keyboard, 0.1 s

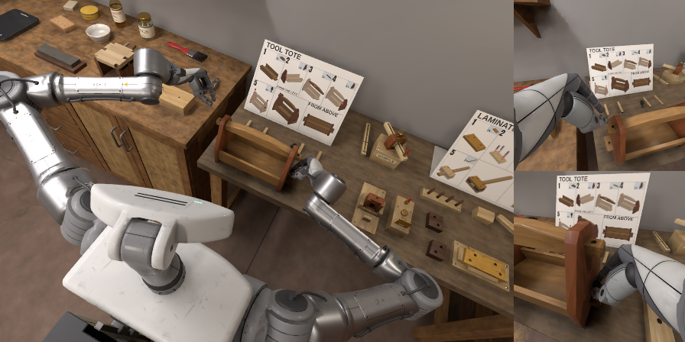R 225 879 573, -50 83 25, 44 0 90, 4, tips 16 36 134, 17 65 136, 7 48 68, -11 47 60. L -83 698 723, 52 83 -21, -37 0 -93, 0, tips 17 -39 134, 17 -63 136, 7 -47 80, -11 -43 72. Base. Camera 1815, 9 84 54, 99 -10 0

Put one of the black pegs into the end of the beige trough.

R> f1 x4 thumb 0 -1 0
